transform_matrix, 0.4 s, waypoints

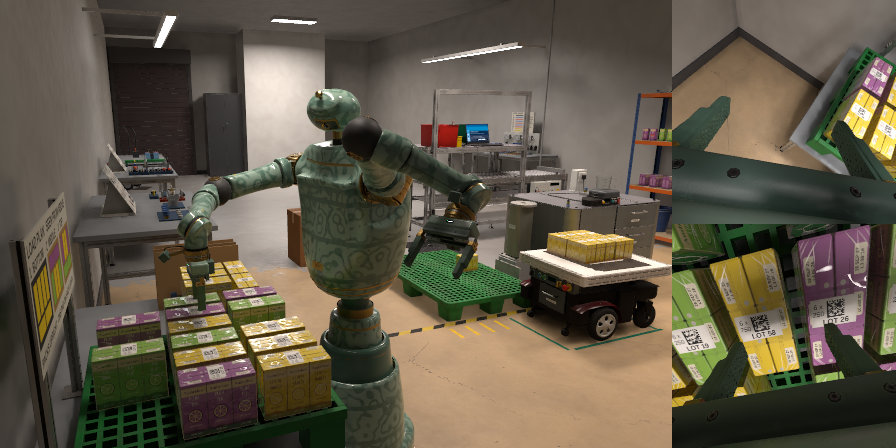R 538 -16 324, 0 0 -100, -21 -98 0, 84. L 220 559 514, 74 16 -66, 21 -98 0, 110. Base. Camera 983 1283 838, -56 -80 -22, -82 58 0
right matrix: 0.978 -0.207 0.002 0.538 -0.207 -0.978 0.001 -0.016 0.001 -0.001 -1.000 0.324; gripper: 0.084
left matrix: 0.643 0.212 0.736 0.220 0.139 -0.977 0.160 0.559 0.753 0.000 -0.658 0.514; gripper: 0.110
base: 0.000 0.000 0.000

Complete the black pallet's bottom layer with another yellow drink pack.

right matrix: 0.978 -0.206 0.010 0.549 -0.206 -0.978 0.004 0.009 0.009 -0.006 -1.000 0.325
left matrix: 0.642 0.211 0.737 0.220 0.139 -0.977 0.159 0.559 0.754 0.000 -0.657 0.514
